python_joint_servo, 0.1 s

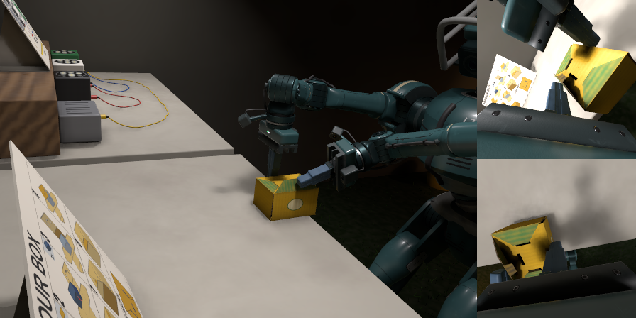R joints 95 16 -80 63 89 -103 -133, 564 -91 68, 0 0 -100, 1 -100 0, 0. L joints 112 18 -114 115 -149 76 37, 544 12 92, 93 -9 -36, -38 -25 -89, 0. Torso joints 254. Base. Camera 1059 760 474, -40 -85 -36, -92 39 9
right.servo_j([1.665, 0.274, -1.394, 1.099, 1.558, -1.790, -2.322])
right.gripper.move(0.000)
left.servo_j([1.955, 0.319, -1.993, 2.012, -2.607, 1.334, 0.647])
left.gripper.move(0.000)
torso.move(0.254)
base.move(0.000, 0.000, 0.000)

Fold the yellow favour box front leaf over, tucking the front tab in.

right.servo_j([1.664, 0.273, -1.394, 1.099, 1.559, -1.789, -2.321])
left.servo_j([1.956, 0.298, -1.998, 1.997, -2.599, 1.334, 0.627])
